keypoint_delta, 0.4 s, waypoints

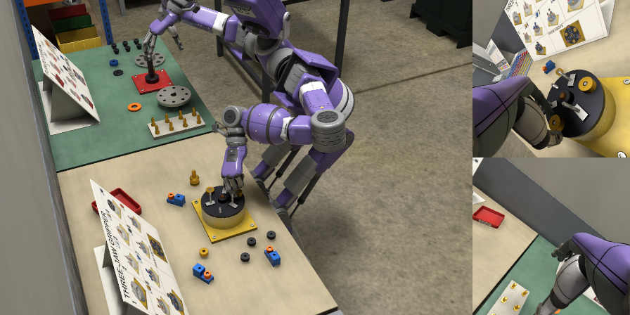R -266 880 1647, 0 100 0, -90 0 -43, 96, tips 15 -12 123, 21 106 124, 4 106 125, -13 107 122. L -23 1114 1195, 24 97 -8, 33 0 94, 18, tips 14 -24 124, 15 -70 125, 7 -45 62, -11 -43 55. Base. Camera 1211, -1 64 77, 100 2 0

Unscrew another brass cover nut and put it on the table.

R500499500500501500500501500 L520500519491500442436500486t500500500i500500500m500501507r500502507 B500500500
